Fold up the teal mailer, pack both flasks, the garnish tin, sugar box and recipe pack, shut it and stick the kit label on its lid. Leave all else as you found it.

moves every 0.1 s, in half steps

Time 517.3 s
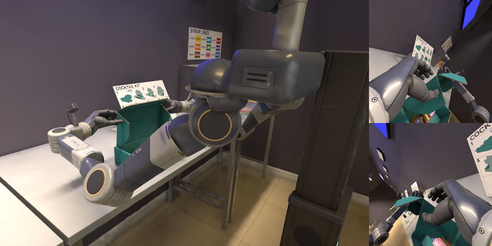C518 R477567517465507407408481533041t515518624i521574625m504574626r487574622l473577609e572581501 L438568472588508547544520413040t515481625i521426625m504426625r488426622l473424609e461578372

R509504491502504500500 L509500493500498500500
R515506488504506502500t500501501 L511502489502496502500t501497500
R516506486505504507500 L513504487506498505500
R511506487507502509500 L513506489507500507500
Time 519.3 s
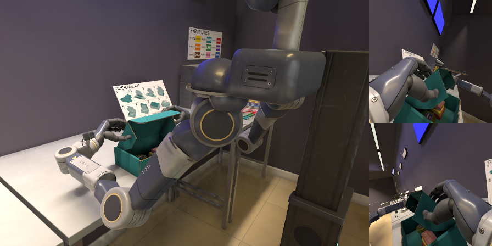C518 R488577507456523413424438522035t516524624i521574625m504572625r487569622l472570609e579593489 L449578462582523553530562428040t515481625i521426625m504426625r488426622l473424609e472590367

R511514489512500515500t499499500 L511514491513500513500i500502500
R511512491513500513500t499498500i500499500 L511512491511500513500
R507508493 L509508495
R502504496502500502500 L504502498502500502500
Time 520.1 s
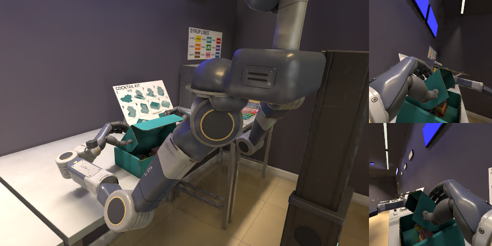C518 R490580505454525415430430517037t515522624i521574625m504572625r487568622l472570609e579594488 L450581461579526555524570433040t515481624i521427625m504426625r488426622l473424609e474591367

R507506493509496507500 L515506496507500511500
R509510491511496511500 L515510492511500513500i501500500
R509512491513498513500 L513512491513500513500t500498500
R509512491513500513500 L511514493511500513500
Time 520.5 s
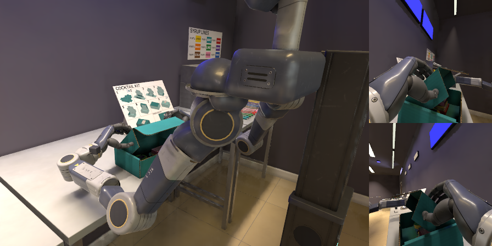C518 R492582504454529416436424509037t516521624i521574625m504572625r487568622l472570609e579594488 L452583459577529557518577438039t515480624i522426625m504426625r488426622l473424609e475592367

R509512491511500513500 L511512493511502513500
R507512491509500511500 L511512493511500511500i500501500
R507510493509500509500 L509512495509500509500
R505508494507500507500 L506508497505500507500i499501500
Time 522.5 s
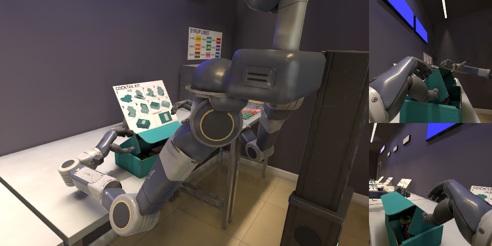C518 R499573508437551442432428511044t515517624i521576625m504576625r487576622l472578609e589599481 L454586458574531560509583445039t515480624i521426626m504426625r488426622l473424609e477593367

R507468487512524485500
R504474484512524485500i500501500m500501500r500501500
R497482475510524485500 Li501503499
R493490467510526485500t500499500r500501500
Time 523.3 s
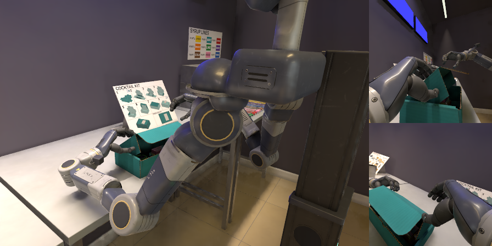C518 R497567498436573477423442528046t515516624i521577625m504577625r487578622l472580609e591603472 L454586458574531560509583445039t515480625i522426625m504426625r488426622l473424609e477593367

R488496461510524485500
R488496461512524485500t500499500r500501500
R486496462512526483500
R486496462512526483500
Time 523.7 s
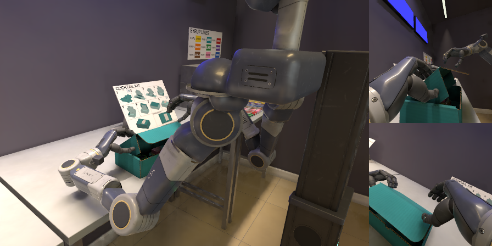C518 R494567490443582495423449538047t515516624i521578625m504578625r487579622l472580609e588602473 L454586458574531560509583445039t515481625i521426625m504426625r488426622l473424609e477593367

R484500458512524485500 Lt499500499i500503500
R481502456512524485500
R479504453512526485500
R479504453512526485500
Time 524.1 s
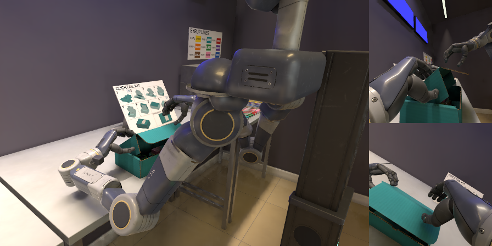C518 R490568481453588512425454548048t515516624i521578625m504578625r487579622l472580609e577599478 L454586458574531560509583445040t515481624i521426626m504426625r488426622l473424609e477593367

R479506451510526485500
R481506454510524485500
R484504462509520487500e429466508
R489502473507514491500 Lt500499501
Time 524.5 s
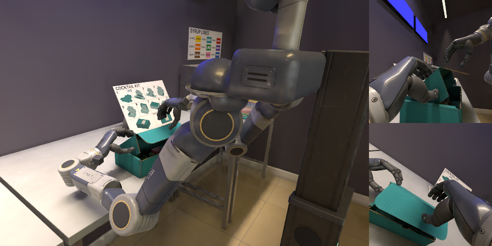C518 R486569472466590525430457558048t515516624i521578625m504578625r487579622l472580609e560592481 L454586458574531560509583445040t515481624i521426626m504426625r488426622l473424609e477593367

R497500488
R502500496500502498500
hold
hold
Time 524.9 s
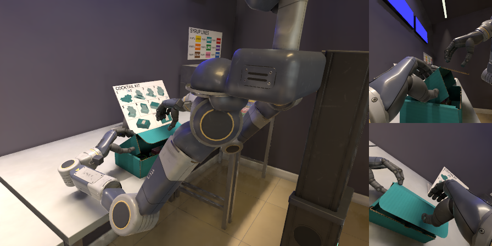C518 R485570470469591528431458560048t515516624i521578625m504578625r487579622l472580609e556590481 L454587458574531560509583445039t515480625i521426626m504426625r488426622l473424609e477593367

hold
Li499504499
hold
R504498502
Li500503499
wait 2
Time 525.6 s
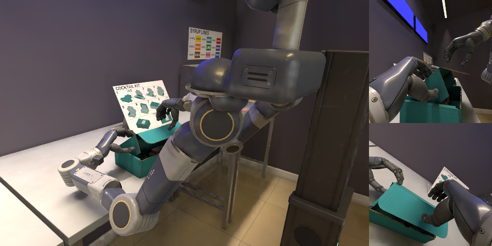C518 R485569471469591528431458559048t515516624i521578625m504578625r487579622l472580609e556590481 L454586458574531560509583445039t515480625i521426625m504426625r488426622l473424609e477593367

R500506502
R497514506
R497518506 Lt500499499
R498518504 Li501503500
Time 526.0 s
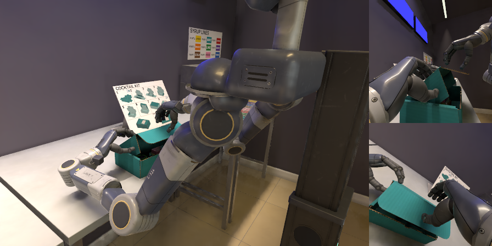C518 R484573472469591528431458559048t515516624i521578625m504578625r487579622l472580609e559591480 L454587458574531560509583445039t515480624i521426625m504426625r488426622l473424609e477593367

R498518504
R498516504502500502500
R500514504 Lt500499500i500503500
R502512502502500504500
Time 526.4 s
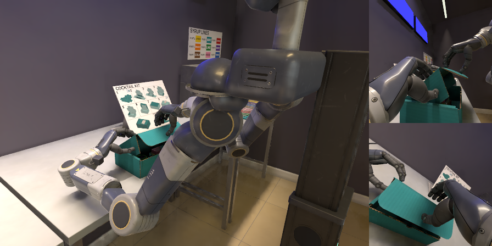C518 R483576473468590528431457559048t515515624i521578625m504578625r487579622l472580609e562594479 L454587458574531560509583445039t515481624i521427625m504426625r488426622l473424609e477593367

R500510502504500504500t500500501
R500512504506500505500
R500512504505500507500
R500512504505500507500t499501500 Li499501499
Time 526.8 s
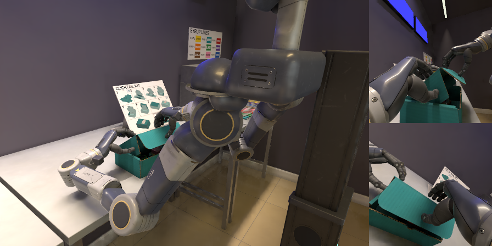C518 R483578473464588531433453558048t516515625i521578625m504578625r487579622l472580609e567596478 L454587458574531560509583445039t515481624i521428625m504426625r488426622l473424609e477593367

R500512504507500509500 Lt500497500
R498514504509500509500
R497512506507500509500
R497510506505500507500e521508496 Li500499500
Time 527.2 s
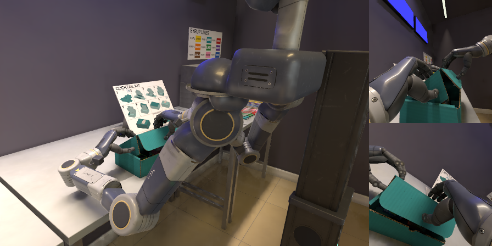C518 R482581474459584536436446555047t514516625i521578625m504578625r487579622l472580609e573599475 L454587458574531560509583445038t514480624i520428625m504426625r488426622l473424609e477593367

R497510506 Lt501498501i500498501
R495512506498500500500 L502498500
R493512505498500498500
R493510507 Lt502498500
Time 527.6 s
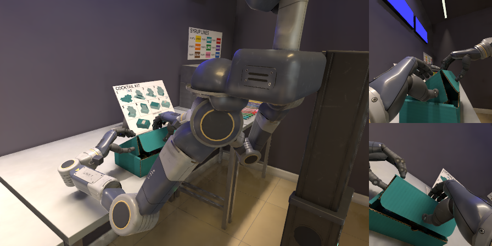C518 R480583476460584536436446555048t513515625i521578625m504579625r487579622l472580609e574600475 L454587458574531560509583445039t514480625i521426626m504426625r488426622l473424609e476593367

R495506506498500500500t502500499 Lt502498499
hold
hold
Rt503501500
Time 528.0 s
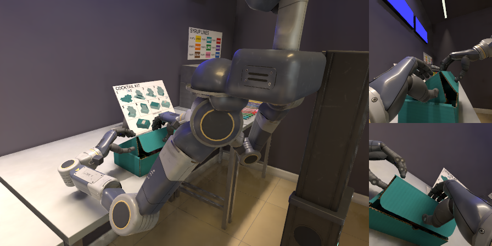C518 R480583476460585535436447555049t514514624i521578625m504579625r487579622l472580609e574599476 L454587458574531560509583445038t515479624i521426626m504426625r488426622l473424609e476593367

Rt503501501
Lt501500500m500499500
Rt503502501 L499496494
L491496487500500502500
Rt503502500 L488500483501500510500
Rt503502500m500499500 L486504480500502518500t499501500
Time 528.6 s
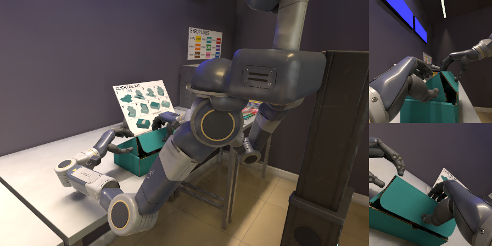C518 R480583476460585535436447555049t515515625i521579625m504579625r487579622l472580609e574599476 L452586456573533560506584445039t516480624i521426626m504425625r488426622l473424609e475592366

L488508481500502522500
L490514483497502524500
L492514485497502526500
Ri500499500 L493514487499502526500
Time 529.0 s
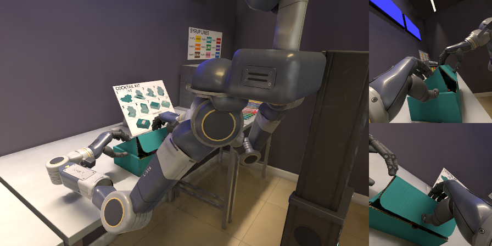C518 R480583476460585535436447555049t515515625i521579625m504579625r487579622l472580609e574599476 L449589452567547558491583444040t515480624i521426626m504425625r488426622l473424609e472590365

L499512492499502526500
Rt502502500 L505512494499502526500
L509512495499502526500
L510512497499502526500
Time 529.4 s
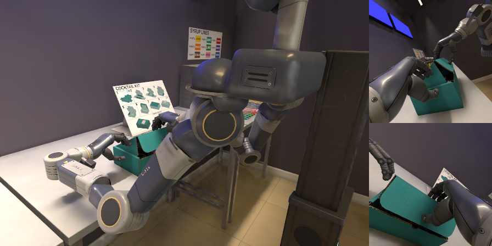C518 R480583476460585535436447555049t515515624i521578625m504579625r487579622l472580609e574599476 L449593450557559557474579444040t515481624i521426626m504425625r488426622l473424609e471589363

Rm500498500 L510512497499502524500
Rt502503500 L510514497499500524500
L510518499500500522500
L512520503498502518500
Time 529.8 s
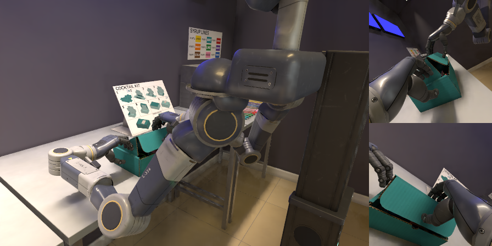C518 R480583476460585535436447555048t515515625i521579625m504578625r487579622l472580609e574599476 L450596450546569557460573444040t515481624i521426626m504425625r488426622l473424609e472590361

L510520505499502512500
L510518505
L508512505
hold
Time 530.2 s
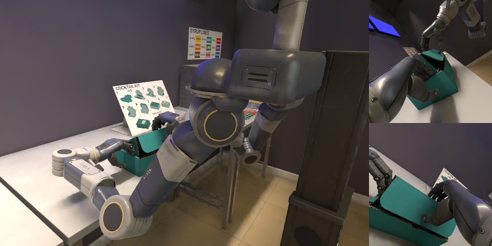C518 R480583476460585535436447555048t515515625i521578625m504578625r487579622l472580609e574599476 L451600451542571556456570444040t515481624i521426626m504426625r488426622l473424609e473590361

hold
Rt501503499
Lm500499501
L504502500
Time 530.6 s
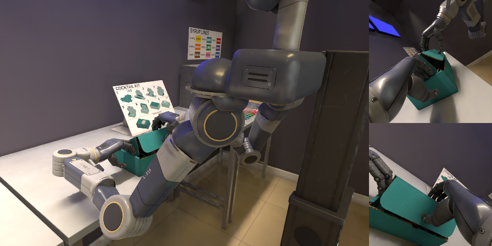C518 R480583476460585535436447555048t515515624i521578625m504578625r487579622l472580609e574599476 L451600451543571556456570444039t515481624i521426626m504426625r488426622l473424609e473590361

Rt501503500 L504506500
L504508500
L504506500
Rm500499499 L504506502i501500500
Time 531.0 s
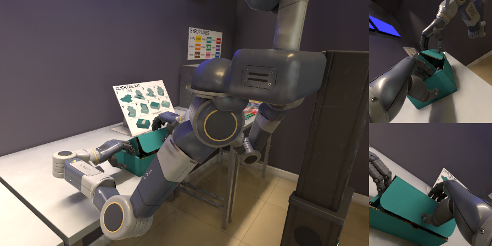C518 R480583476460585535436447555048t515515624i521578625m504578625r487579622l472580609e574599476 L451601451543571556456571445040t515481624i521425626m504425626r488426622l473424609e474590361

L504506502i501501500
L504506502
L504506502m499501500
Rt501503501
Rm500499500 L504506502i500503499
hold
Lm500502500
hold
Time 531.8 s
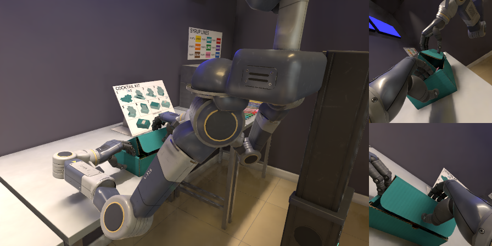C518 R480583476460585535436447555048t515516625i521578625m504578625r487579622l472580609e574599476 L451601451543570557456571445041t515481624i521425625m504425625r488426622l473424609e474590361

R497502506498498496500 Li500503500
R493504507497496494500t501502499 L504508502m500502500
R493506507
R495506506500498500500m500499501 Li500504500
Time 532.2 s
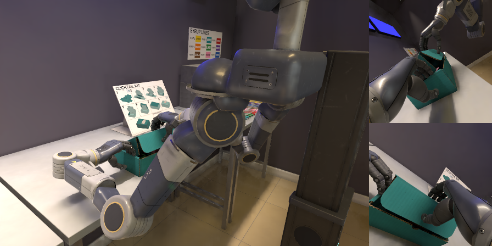C518 R479584477462586533433450555049t515514624i521578625m504578625r487579622l472580609e573599477 L451601451543570557456571445041t515481624i521425625m504425625r488426622l473424609e474590361

R497504506 Lm500503500
R497506506500500502500t500504500m500500501
R495506508 Lm501503500
R495508508 Li500504500
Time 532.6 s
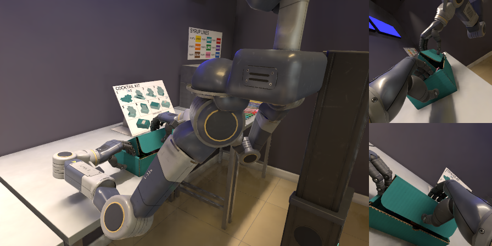C518 R478584477461586533434449555049t515514624i521578625m504578626r487579622l472580609e573599477 L451601451543570557456571445041t515481624i521425626m504425625r488426622l473424609e474590361

R495508508t501505500
R495508508 Li500505499
Rm500500499 Lm500504499
hold
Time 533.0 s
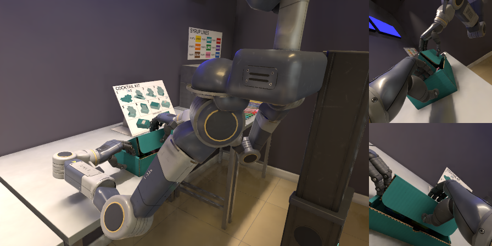C518 R477585478461586533434449555048t515515624i521578625m504578626r487579622l472580609e574599477 L451601451543570557456571445040t515481624i521426625m504425625r488426622l473424609e473590361

hold
R502508502504500502500
R502512500505500507500
R504516498507500509500
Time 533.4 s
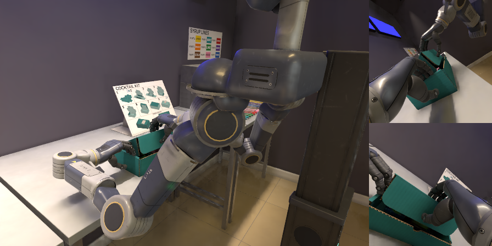C518 R477586478459584534435446553047t515516624i521578625m504578625r487579622l472580609e576600475 L451601451543570557456571445040t515481624i521426625m504426625r488426622l473424609e474590361

R506518499507500509500 Li499504500
R504518500507502509500i500500501
R504518500507502509500e531512475
R504518498507500509500t500502499
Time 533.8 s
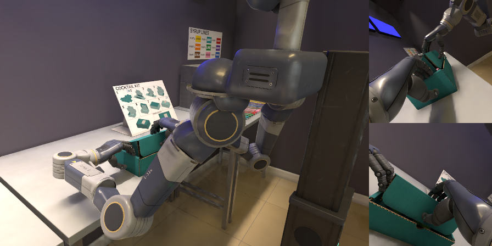C518 R478589477454580539439439551047t515517624i521579626m504579625r487579622l472580609e583603469 L451601451543570557456571445040t515481624i520426626m504426625r488426622l473424609e474590361

R502516498507500507500t500502500i500499500m501499501
Rt500501500 Lm500504500
R500506502i500498499 Li501505499
hold
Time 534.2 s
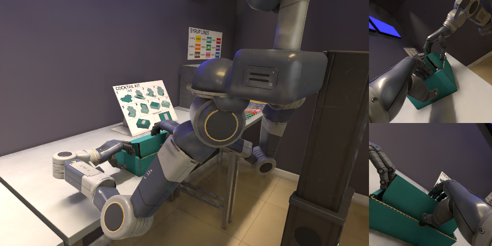C518 R478590477451577542441436549048t515516624i521579625m505579626r487579622l472580609e586604466 L451601451543570557456571445040t515481624i521426625m504426626r488426622l473424609e473590361

Rt501501500m500499500
R502504502t501499500i500501500m499501500r500502500l500502500 L502508500
R504506500493500493500t501498500 L502502498
R506508499487498487500t500496500i500503499m499504499r500504500l500504500 L500496496494498499500m500504499
R506504497484498482500t500495500i500503499m500504499r500504500l500504500 L497492494
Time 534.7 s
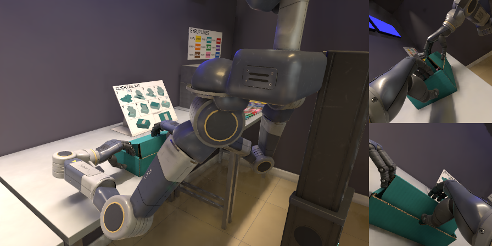C518 R479591477455581537437441551053t515513624i521581625m504581625r487581622l472583609e584604468 L451601451543571556457571444039t515481624i521427625m504426626r488426622l473424609e474590361

R508500497482500480500t500495500i500504500m500504499 L491490489
R509500495484500480500t500495500i500505500m500505500r500504500l501502500 L486486482500500502500i500502500m500504498
R509502493484500480500m500504500r500504500l501503500 L482482476i500499500m500503498
R509504493486502482500t500496500i499504500m500504500r500504500l500504499 L486482476i500497501m500498500
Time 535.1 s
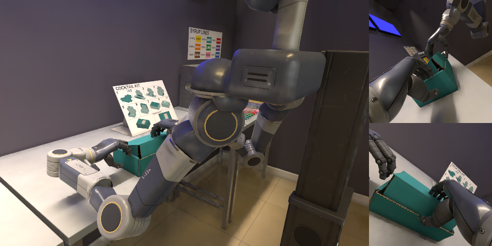C518 R481592475467591527430458557066t515508624i521588625m504589625r487586622l472588609e576601474 L448599447543571555457570443036t515481624i521430625m504429625r488426622l473424609e472589360

R509506495488500485500 L490480477i500496501m500497501
R506510497489500487500i500501501m500500501 L490480477m500497501
R506510497489500489500i500499501l501499501 L490482477
R504510496491500491500m500497501 L490482479
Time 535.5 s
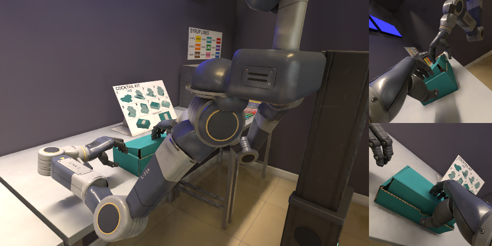C518 R482593474476595519426470560072t515505624i521591625m504593625r487589622l472590609e572599476 L446595442542572555456570443040t515481624i521426626m504426625r488426622l473424609e471588357

R504512498493500491500i500498500 L490480479
R504512498495500493500i500497500m500495500l500501500 L490480477
R504512498496500496500m500495500 L490482477
R504512498i500498500m500494500 L494486481
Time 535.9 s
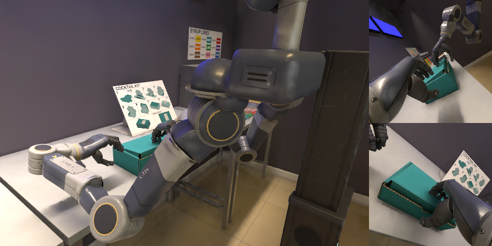C518 R483596474481597516425475561071t515505624i521589625m504592625r487589622l473590609e571598477 L443591437542572555456570443040t515481624i521426626m504426625r488426622l473424609e470586355

R504512498i500498500m500494500 L495488487
R504512498i500499500m500494500
R504512498m500494500
R504510498
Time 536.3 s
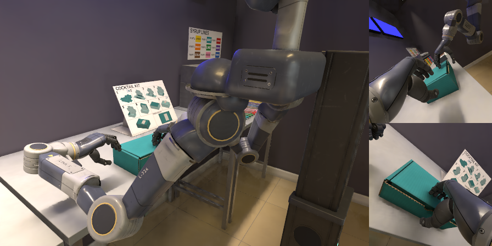C518 R483598473481597516425476562068t515505624i521588625m504589625r487589622l473590609e572599475 L442589436542572555457570443040t515481624i521426626m504426625r488426622l473424609e469586355

R504508498e506500503
R504506500
hold
Rm501497500
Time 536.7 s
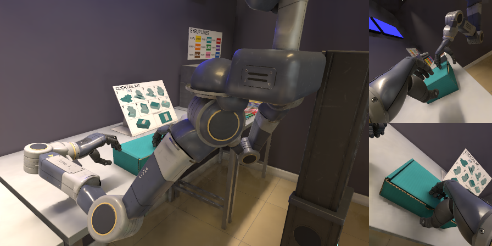C518 R483599473481597516425476561067t515505624i521588625m504587625r487589622l473590609e573599475 L442590436543572555456570443040t515481624i521426626m504426625r488426622l473424609e469586355

hold
Rm500498500
R502502500
R502504498
Rm500499500
R502504500
R502504500m500499500
R502506500
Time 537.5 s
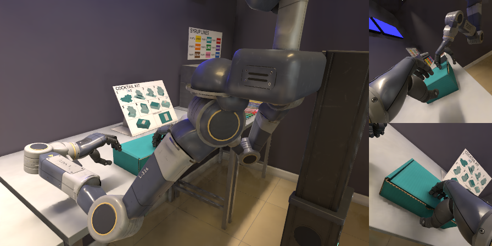C518 R483599473481597516425475561068t515505624i521588625m504587625r487589622l473590609e573599475 L442590436542572555456570443040t515481624i521426626m504426625r488426622l473424609e469586355

hold
Rm500500501
hold
hold
Rm500500501
hold
Rm500501501
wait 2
R506492501t500502500i500499500m500499501r500499500l499500500 L498488500500496500500
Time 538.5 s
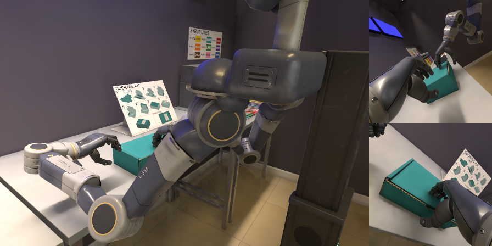C518 R483599473481597516425475561068t515505624i521588625m504588625r487589622l473590609e574600475 L442590436542572555456570443040t515481624i521426626m504426625r488426622l473424609e469586355

R510476501500500500500t500504500i500497500m500497501r500497500l500497500 L494476499498494502500t500499500i500501500m500501500
R512456501502500504500t500506500i500498500m500498500 L490466501496490504500
R516444500503500506500t500511500i500495500m500497499r500496500l500498499 L488458501496488504500i500502500r500501500l500501500
R524442505505498507500t500502500i500499500m500499500r500497500 L488456499496486504500t500499500i500501500
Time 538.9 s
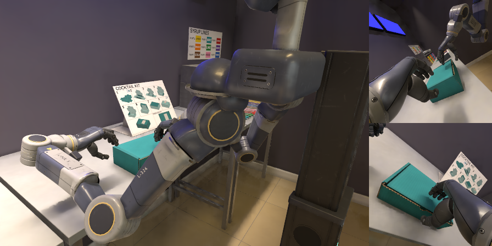C518 R485592473479596517426473561058t515512624i521585625m504585625r487585622l473585610e571598477 L439583436538574556459568439038t515480624i521427626m504427625r488426622l473424609e468584353

R529446511507498509500t500506500i500496500m500497500r500496500l499498499 L488456501496486504500i500501500r500502500l499502500
R535450516507498511500t500499500m500497500l499500500 L486454502496486502500t500499500m500501500r500501500
R535450516509496511500t500503500m500499500r500496500l500497500e515498512 L486454502494486501500i500501500r500501500
R535450516509496511500t500509500i500495500m500498500l500497500 L488456503494486503500t500495499i500503499l500501500
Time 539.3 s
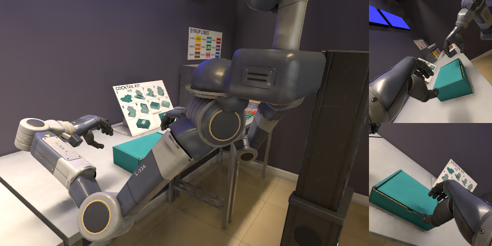C518 R491580476471593522427464558052t515515624i521581625m504582625r487581622l472583609e572597479 L435574436530577557465564432036t515479624i521428626m504428625r488427622l472426609e466581351

R536450516509496511500t500503500m500495500r500496500l500496500 L488456503496486504500t500499500i500501500r500501500
R536452516509496511500l500497500 L488454501496486504500t500496500i500503500m500502500
R536452516509496511500t500499500i500496500m500495500r500496500l500496500 L486454500496486504500t500500501i499500500r500502500l500501500
R536452516509496511500t500501500i500499500m500501500 L486456500496486502500t500497500i500502500r500501500
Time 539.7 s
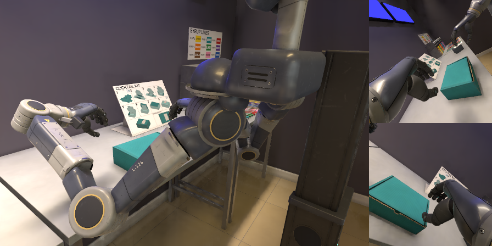C518 R498569480463589527428454553043t515518624i521576625m504577625r487577622l472578609e576597481 L432564436522579556471561426031t515476624i521431625m504429625r488429622l472426609e463577349

R535452516509496511500t500507499i500497499m500499499r500496500l500497500e512494515 L488456501496486502500t499500500i500500499r500501500l500501500
R533458514507496511500t500501500i500499500m500499500 L490460501496488504500i501500500m500501500l500501500
R529464513507498509500t500504500i500496500m500497500l500498500 L492466501496490504500t500501500i500499500r500501500
R523472511505498507500t500500501i500498501r500499500 L494474501498492502500
